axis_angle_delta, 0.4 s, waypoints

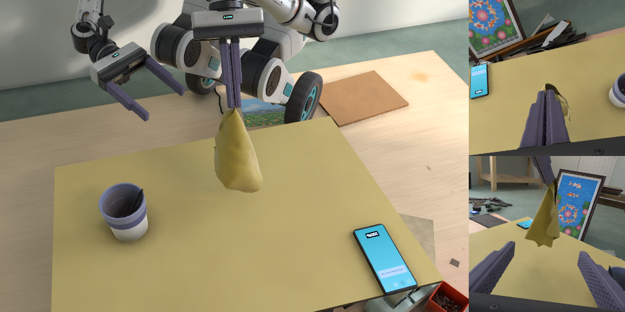R 440 44 194, 16 96 -24, 99 -17 1, 100. L 454 239 288, 51 39 -77, 61 -79 0, 2. Camera 989 555 825, -58 -34 -74, -51 86 0

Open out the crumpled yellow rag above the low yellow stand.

left gripper: 0.0
